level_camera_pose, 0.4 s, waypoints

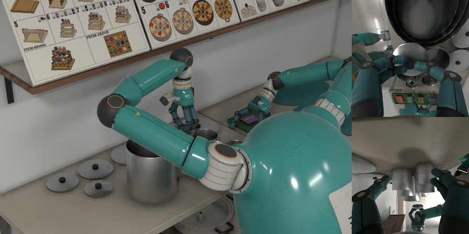R 266 1043 1855, -56 64 -52, 68 0 -73, 87, tips 0 -52 145, 12 52 147, -12 52 147. L 35 891 1592, 4 100 -5, -57 7 82, 12, tips 0 16 129, 12 -14 131, -12 -14 131. Base. Camera 1110, 1 47 88, 100 -1 0
R567761714444564448568500427087t500500500i500500500m500500500 L509723648504600495443507582012t500500500i500500500m500500500 B500500500

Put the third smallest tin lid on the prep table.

R561759726444564448568500427087 L483722629504600494440507579000t500485490i500515491m500515491
